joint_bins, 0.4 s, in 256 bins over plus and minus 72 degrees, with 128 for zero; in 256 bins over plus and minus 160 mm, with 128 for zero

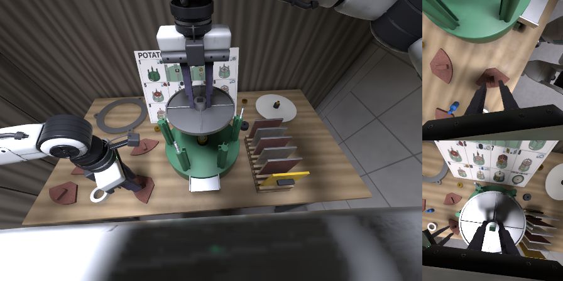R joints 107 9 -89 82 -74 96 -107, 447 11 267, 0 0 -100, 2 -100 0, 34. L joints 84 66 -100 138 76 -81 15, 299 241 68, 0 0 -100, -85 -53 0, 36. Torso joints 332. Base. Head -3 56. Camera 141 -3 529, 56 -3 -83, -5 -100 0

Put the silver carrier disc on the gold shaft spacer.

120 128 121 133 121 118 131 47 128 128 128 128 128 128 128 71 128 128 128 128 128 128
